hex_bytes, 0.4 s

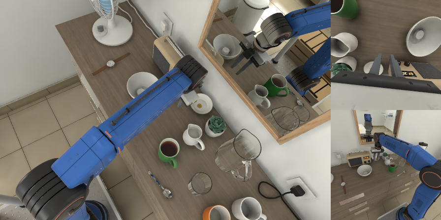R 143 854 450, 2 99 15, -55 -12 83, 29. Camera 952, 9 90 43, 99 -10 0

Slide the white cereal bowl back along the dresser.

A99A3380D7078C6825C53
